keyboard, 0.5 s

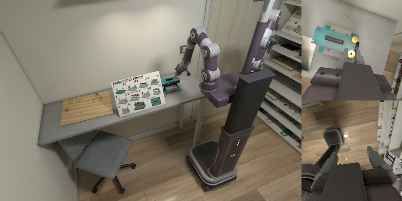R 944 765 1476, 0 100 0, 94 0 34, 94. L 205 928 1458, -22 86 45, 90 0 44, 24. Base. Camera 1094, -3 65 76, 100 5 0

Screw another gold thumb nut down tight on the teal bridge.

L> d1 f18 w5 i1 x23
